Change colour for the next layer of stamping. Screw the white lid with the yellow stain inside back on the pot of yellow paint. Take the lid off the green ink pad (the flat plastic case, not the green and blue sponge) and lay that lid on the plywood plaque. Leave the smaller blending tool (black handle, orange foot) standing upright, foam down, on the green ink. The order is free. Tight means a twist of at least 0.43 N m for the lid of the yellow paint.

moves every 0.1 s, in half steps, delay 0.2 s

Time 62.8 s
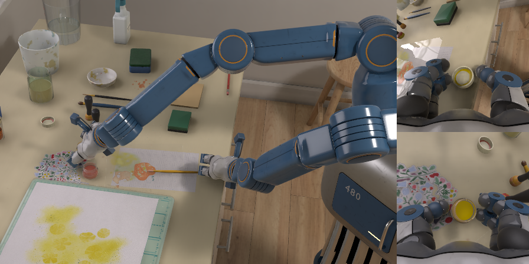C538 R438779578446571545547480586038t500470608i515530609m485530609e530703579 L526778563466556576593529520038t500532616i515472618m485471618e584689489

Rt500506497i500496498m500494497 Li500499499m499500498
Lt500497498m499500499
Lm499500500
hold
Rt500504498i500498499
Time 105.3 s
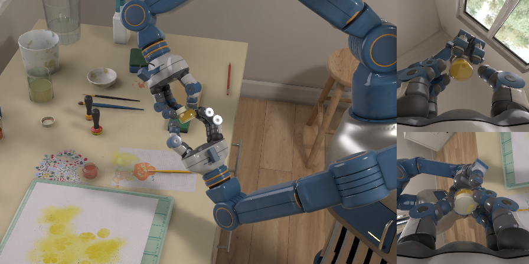C538 R502717545548567443434570527026t500476615i517524617m483525617e544647589 L506725539452434558418511444048t500536616i515465617m485466617e587712484

hold
hold
R500498502
R500496502
hold
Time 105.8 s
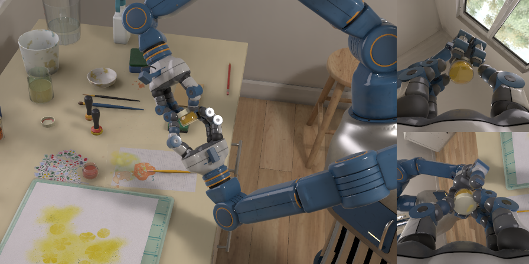C538 R502718545548566443435571527026t500476615i517524617m483525617e544647588 L506725539452434558418511444049t500536616i515465617m485465617e587712484

R500498502
R500498502
R498498502
hold
hold
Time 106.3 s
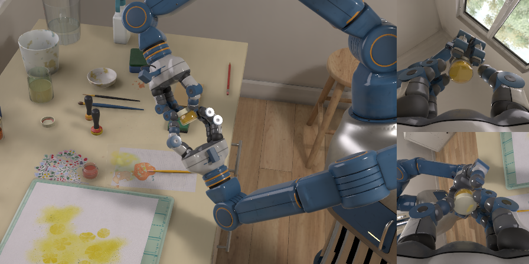C538 R502718545548566443434571527026t500476615i517524617m483525617e544647589 L506725539452434558418511444049t500536616i515465617m485465617e587712484

hold
Lt500494499i500505500m500505500
Lt500488499i500511500m500511500
Lt500487500i500511500m500512500
Lt500488500i500512500m500512500
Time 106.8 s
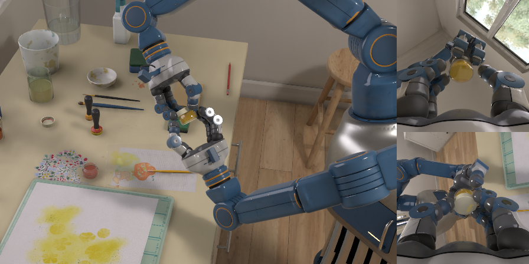C538 R502717545548566443434571527026t500476615i517524617m483525617e544647589 L506725539452434558418511444047t500535616i515466617m485466617e587712484

Lt500494500i500508500
Lt500493496i500505497m500506497
Lt500485491i499511494m501511494
Lt500480486i499516490m501516490
Lt500481488i499516492m502515492
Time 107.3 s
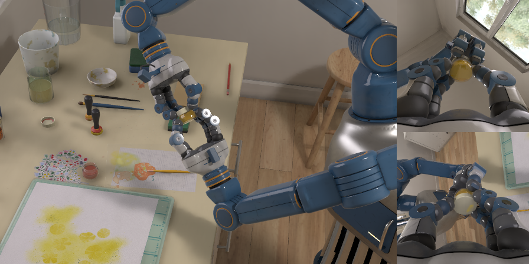C538 R502717545548567443434570527026t500476615i517524617m483525617e544647589 L506725539452434558418511444030t500527617i516474619m484474619e587712484

Rt500515492i499487494m503487494 Lt500480489i498517492m502517492
Rt500517491i499486493m503486494
Rt500518489i499484492m504484493
hold
Rm504485493
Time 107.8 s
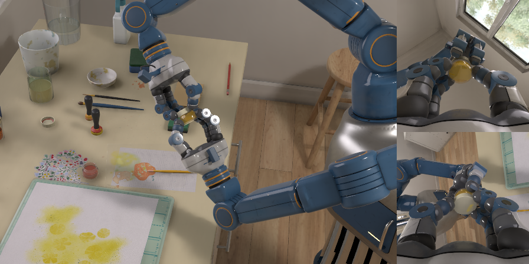C538 R502718545548566443435571527026t500476615i516524617m482524617e544647589 L506725539452434557418511444027t500524615i517475617m484475617e587712484

hold
Lt500481489i496517492m502518491
hold
R500498500502502498500
R500498500507508493500
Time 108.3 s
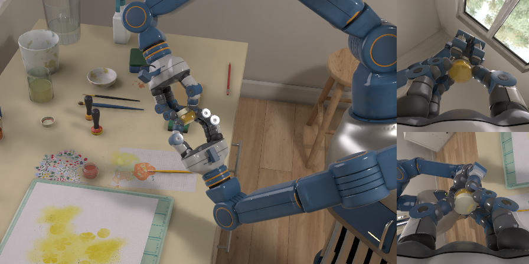C538 R502718545548566443435571527025t500476615i516524617m481524617e544647589 L506725539452434557418511444027t500524615i517475617m484475617e587712484

R500498500508512490500
R500500500510514488500m505485493
R500500500510514488500 Li499517492m502517492
R500500498510514488500
R500500498510514488500t500517490i495485492
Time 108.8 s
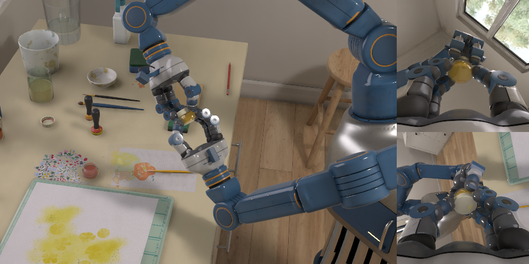C538 R502718545548567443442573536025t500476614i518524617m482524617e544647588 L506725539452434557418511444027t500524615i516475617m482476617e587712484

R500500498510514488500
R500500500510514488500
R500500500510514488500
R500500500508512490500m504484492
hold
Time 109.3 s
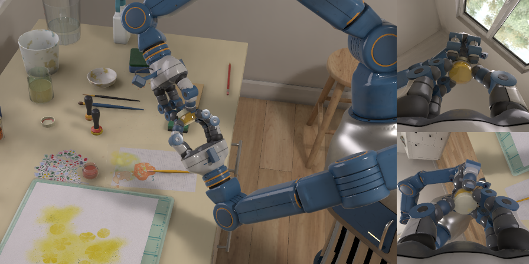C538 R502718545548567443455575549025t500476614i519523617m483525617e544647587 L506725539452434558418512445026t500524615i515475617m480477617e587712484

Ri493486493
hold
hold
hold
hold
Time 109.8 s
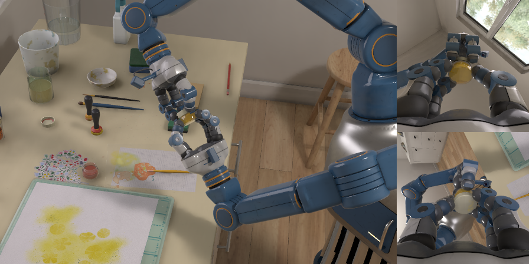C538 R502718545548567443460574554025t500476614i519523617m484525617e544646586 L506725539452434558417512445026t500524615i515475617m479477617e587712484

hold
Ri491486492m502483491
hold
hold
hold
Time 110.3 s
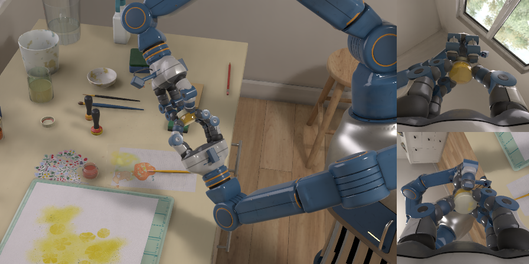C538 R502718545548567443460574554025t500476614i519523617m484525617e544646586 L506725539452434558417512445026t500524615i515475617m479478617e587712484

hold
hold
hold
hold
hold
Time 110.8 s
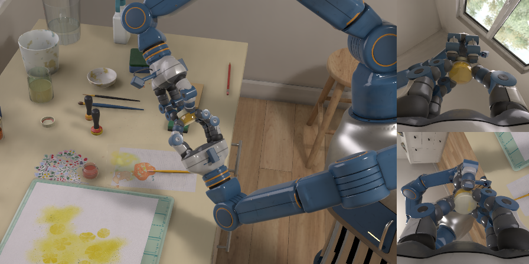C538 R502718544548567443460574554025t500476614i519523617m484525617e544646586 L506725539452434558417512445026t500524615i514475617m479478617e587712484

hold
hold
Ri490486492
hold
hold
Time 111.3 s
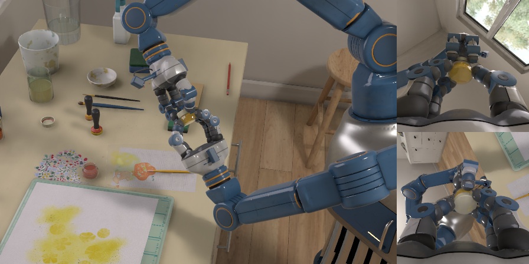C538 R502718544548567443460574554025t500476614i519523617m484525617e544646586 L506725539452434558417512445026t500524615i514475617m479478617e587712484

hold
hold
hold
hold
hold
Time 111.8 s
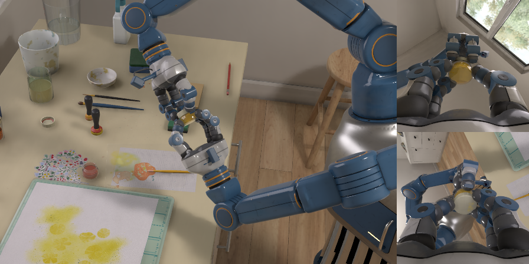C538 R502718544548567443460574554025t500476614i518523617m484525617e544646586 L506725539452434558417512445026t500524615i514475617m479478617e587712484

hold
hold
hold
Rt501517490i489486492
hold
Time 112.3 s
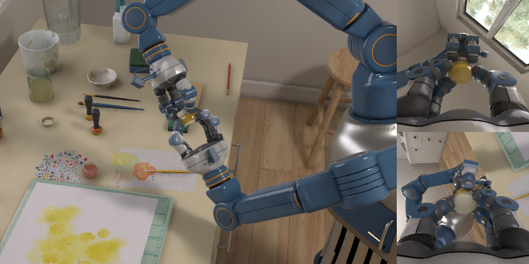C538 R502718544548567443460574554025t500476614i518523617m484525617e544646586 L506725539452434558417512445026t500524615i514475617m479478617e587712484

hold
hold
hold
hold
hold
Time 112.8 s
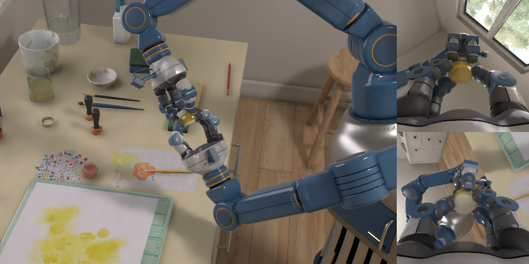C538 R502718544548567443460574554025t500476614i518523617m483525617e544646586 L506725539452434558417512445026t500524615i514475617m479478617e587712484

hold
hold
hold
hold
hold
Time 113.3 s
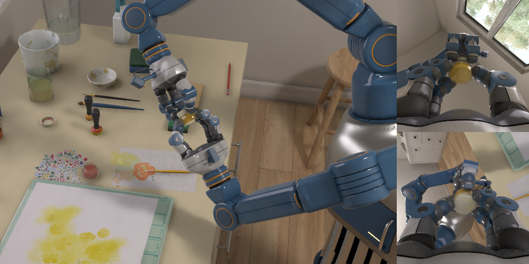C538 R502718544548567443460574554025t500476614i518523617m483525617e544646586 L506725539452434558417512445026t500524615i514475617m479478617e587712484

hold
hold
hold
hold
Rt501517490i488485492
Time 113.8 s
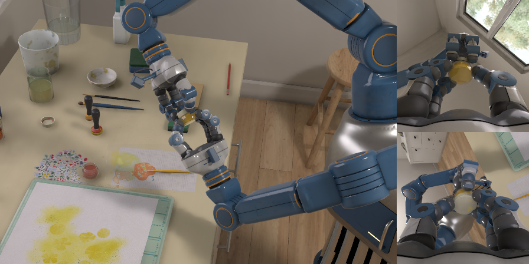C538 R502718544548567443460574554025t500476614i518523617m483525617e544646586 L506725539452434558417512445026t500524615i514475617m479478617e587712484

hold
hold
hold
hold
hold
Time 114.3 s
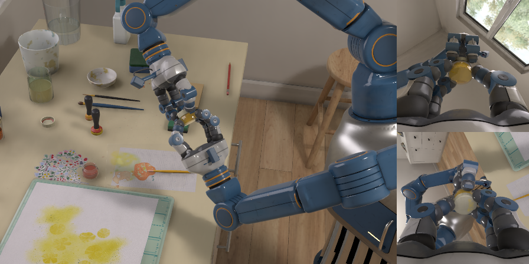C538 R502718544548567443460574554025t500476614i517524617m483525617e544646586 L506725539452434558417512445026t500524615i514475617m479478617e587712484

hold
hold
hold
hold
hold
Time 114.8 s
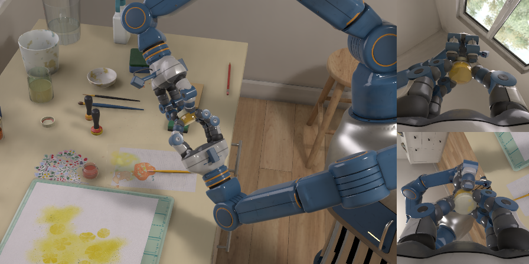C538 R502718544548567443460574554025t500476614i517524617m483525617e544646586 L506725539452434558417512445026t500524615i514475617m479478617e587712484

hold
hold
hold
hold
hold
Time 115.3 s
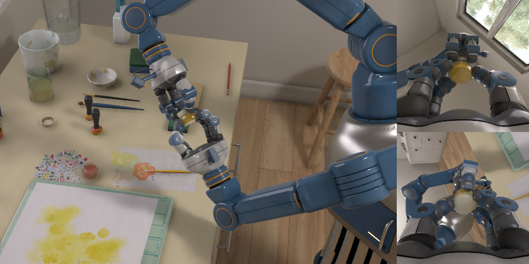C538 R502718544548567443460574554025t500476614i517524617m483525617e544646586 L506725539452434558417512445026t500524615i514475617m479478617e587712484

hold
hold
hold
hold
hold
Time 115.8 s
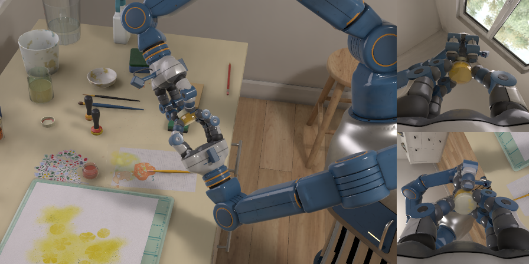C538 R502718544548567443460574554025t500476614i517524617m483525617e544647586 L506725539452434558417512445026t500524615i514475617m479478617e587712484

hold
hold
hold
hold
hold
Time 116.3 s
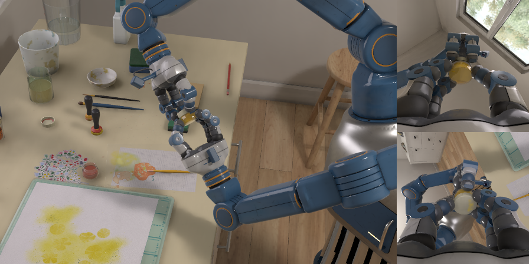C538 R502718544548567443460574554025t500476614i517524617m483525617e544647586 L506725539452434558417512445026t500524615i515475617m479478617e587712484

hold
hold
hold
Rt501517491i488484491m504483492
hold
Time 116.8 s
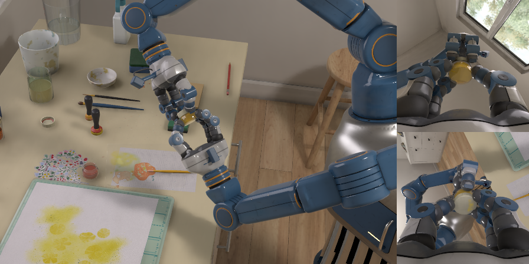C538 R502718544548567443460574554025t500476614i517524617m483525617e544647586 L506725539452434558417512445026t500524615i515475617m479478617e587712484

hold
hold
hold
hold
hold
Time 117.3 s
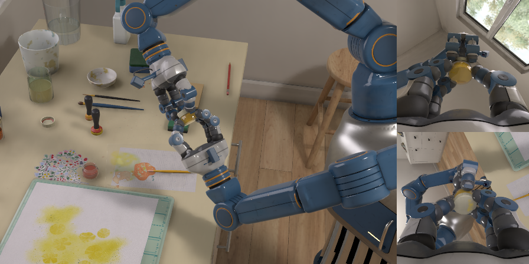C538 R502718544548567443460575554026t500476615i517523617m483525617e544647586 L506725539452434558417512445026t500524615i515475617m479478617e587712484

hold
hold
hold
Rt501518490i488485491
Lt500487494i500511496m503510496
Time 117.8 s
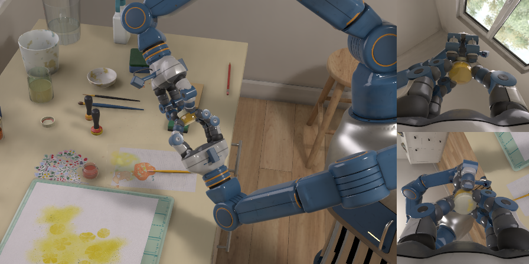C538 R502718545548567443460575554026t500476615i517523617m483525617e544647586 L506725539452434558417512445026t500524615i515475617m479478617e587712484

R500502500500500500500 Lt500497499i500503499m501503499
R502502500498500500500 Lt500501500i500499500m500499500
R502500500496498503500 Lt500502500m501499500
R502500502495494505500 Lt500502500i500499500m501498500
R502500502495492507500 Lt500502500i500499500m501497500
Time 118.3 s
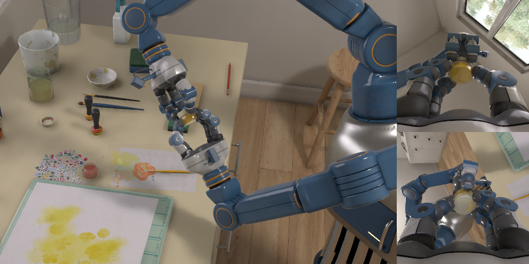C538 R502718544548566443460575553025t500476615i516524617m482524616e544647586 L506725539452434558417511445028t500525615i514473617m478477617e587712484

R502500502494490509500t501517490i492484491m508486493 Lt500507500i500494500m502491500
R500498502490486512500t501513493i492487493m509490495 Lt500513500i500487499m504486500
R499496504487482515500t501512494i492488493m509491496 Lt500513500i500484499m505486500
R499496506480474522500t501512494 Lt500510500i500489499
R499496506475466529500t501512494i493487493 Li500496500
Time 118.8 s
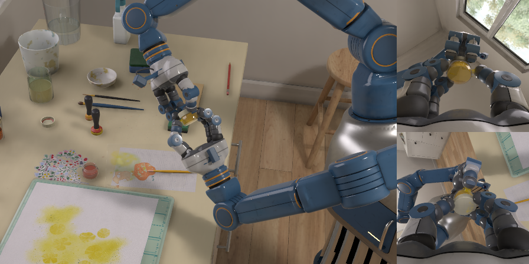C538 R502718545548567443450574544025t500476615i514525617m480523616e544647587 L506725539452434558418511444041t500532615i515467617m480470617e587712484

R499498506470460536500t501514493i493486493m509489495 Li500501500
R499498506467454541500t501516492i494484492m509487494 Lm501498500
R501498506465452541500t501517490i494483491m510486493
R501500504465452541500t501518490
R500500502465452541500t501517490
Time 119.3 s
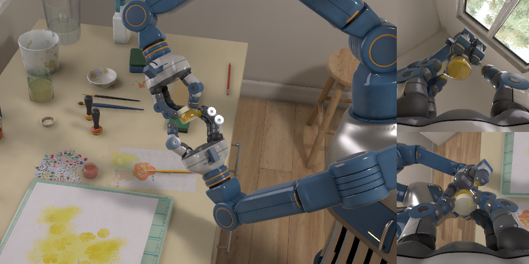C538 R502717546548567443421561505026t500476615i513525617m480524616e544647591 L506725539452434558418511444059t500541615i515459617m484460617e587712484

R500500500467454541500i494482491m510485493
R502502500471458538500
R502502500474462534500
R502500500477468527500
R502502500482476522500
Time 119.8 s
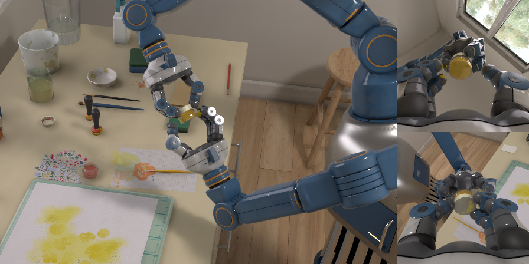C538 R502718547547567443414521454025t500476615i514525617m480524616e544649594 L506725539452434558418511444060t500541615i515459617m485460617e587712484

R504502499489484514500
R502500498493490507500t500515492i494485492m510487494
Rt500512494i494487493m511490495
hold
R502498502500500500500
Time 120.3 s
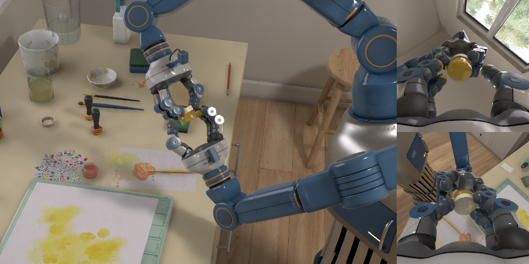C538 R502718546548567443424499435025t500476615i514525617m480524617e544649596 L506725539452434558418511444060t500541615i515459617m485460617e587712484

R502498502
hold
hold
hold
hold
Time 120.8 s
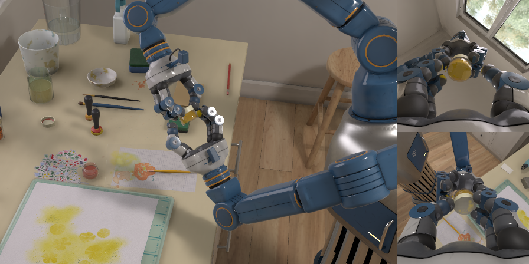C538 R502718546548567443424498435026t500476615i515524617m482524617e544649596 L506725539452434558418511444060t500541615i515459617m485460617e587712484

hold
hold
Ri494488494
hold
hold
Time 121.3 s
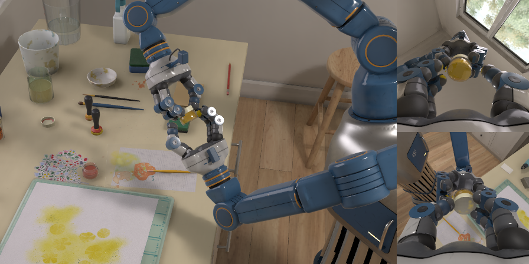C538 R502718546548567443424498435026t500476615i515524617m482524617e544649596 L506725539452434558418511444060t500541615i515459617m485460617e587712484

hold
hold
hold
hold
hold
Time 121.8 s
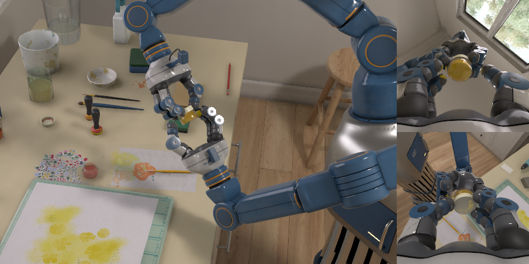C538 R502718546548567443424498435026t500476615i516524617m482525617e544649596 L506725539452434558418511444060t500541615i515459617m485460617e587712484

hold
hold
hold
hold
hold
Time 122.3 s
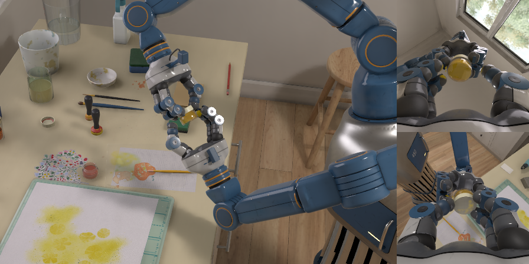C538 R502718546548567443424498435026t500476615i516524617m482525617e544649596 L506725539452434558418511444060t500541615i515459617m485460617e587712484

hold
hold
Ri495488494
hold
hold
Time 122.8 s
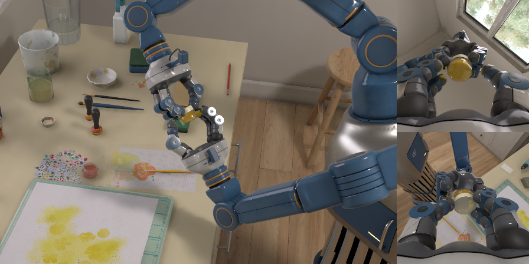C538 R502718546548567443424498435026t500476615i516524617m482525617e544649596 L506725539452434558418511444060t500541615i515459617m485460617e587712484

hold
hold
hold
hold
hold
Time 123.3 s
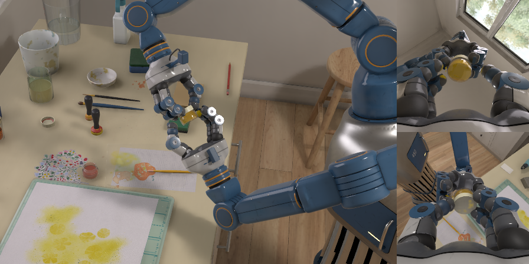C538 R502718546548567443424498435026t500476615i517524617m483525617e544649596 L506725539452434558418511444060t500541615i515459617m485460617e587712484

hold
hold
hold
hold
hold
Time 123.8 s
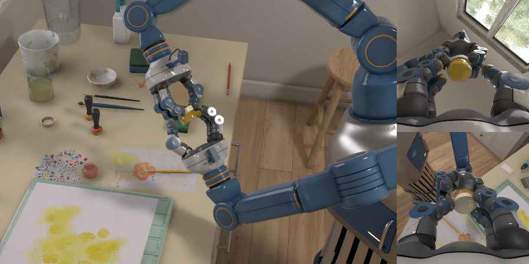C538 R502718546548567443424498435026t500476615i517524617m483525617e544649596 L506725539452434558418511444060t500541615i515459617m485460617e587712484

hold
hold
hold
hold
hold
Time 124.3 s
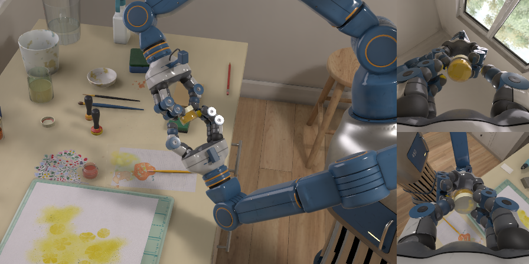C538 R502718546548567443424498435026t500476615i517524617m483525617e544649596 L506725539452434558418511444060t500541615i515459617m485460617e587712484

hold
hold
hold
hold
hold
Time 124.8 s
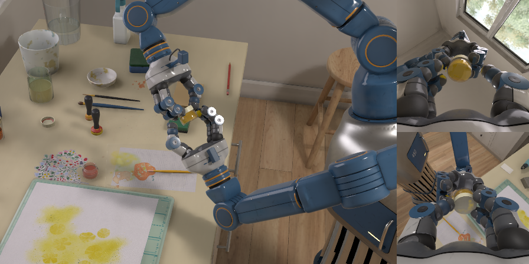C538 R502718546548567443424498435026t500476615i517524617m483525617e544649596 L506725539452434558418511444060t500541615i515459617m485460617e587712484

hold
hold
hold
R500498500
hold
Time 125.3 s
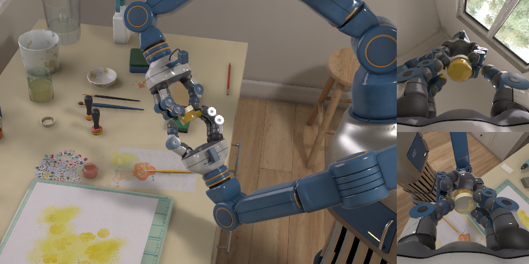C538 R502718546548567443424498435026t500476615i517524617m483525617e544649596 L506725539452434558418511444060t500541615i515459617m485460617e587712484

R500496500
R500494498
R500494498
hold
hold
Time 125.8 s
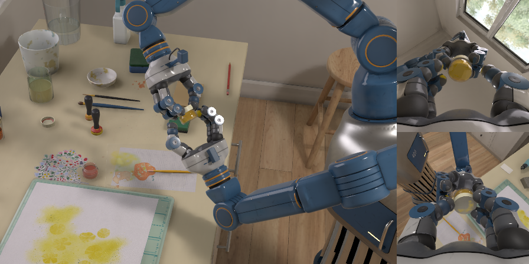C538 R502718546548567443424498435026t500476615i517524617m483525617e544649596 L506725539452434558418511444060t500541615i515459617m485460617e587712484

R502498502
hold
hold
Lt500498500i500502500m500502500
Lt500492500i500508500m500508500
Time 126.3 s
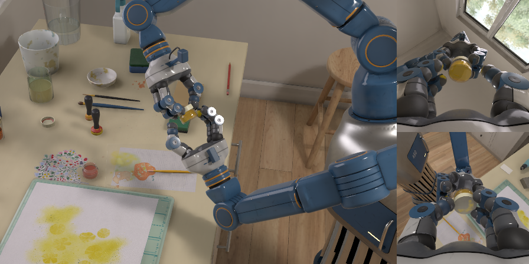C538 R502717546548567443424498435026t500476615i517524617m483525617e544649596 L506725539452434558418511444060t500541615i515459617m485460617e587712484

Lt500489500i500512500m500512500
Lt500488500i500512500m500512500
Lt500489500i500511500m500511500
Lt500489500i500507500m500512500
Lt500489500i500497500m500503500
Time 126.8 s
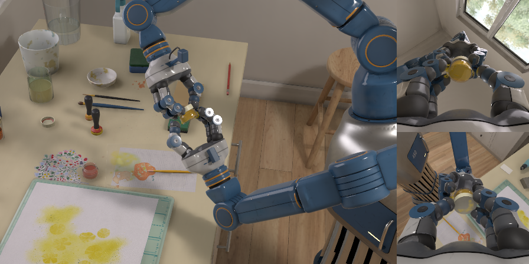C538 R502717546548567443424498435026t500476615i517524617m483525617e544649596 L506725539452434558418511444042t500533616i515468617m485468617e587712484

Rt500513494i494487494m508487494 Lt500495500i500501499
Rt500515492i494486493m508486493 Lt500494496i500508497m501508496
Rt500512494i494488494m508488494 Lt500488492i500516494m501516493
Lt500483488i499519492m501520490
Lt500485491i499515494m501517492
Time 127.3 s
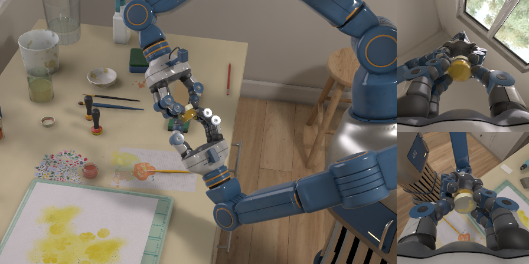C538 R502717546548567443424498435026t500476615i517524617m483525617e544649596 L506725539452434558418511444031t500524616i515471617m484471618e587713484

Lt500488494i498511496m502515494
Li497511496
Lm503514494
Lm504514494
hold
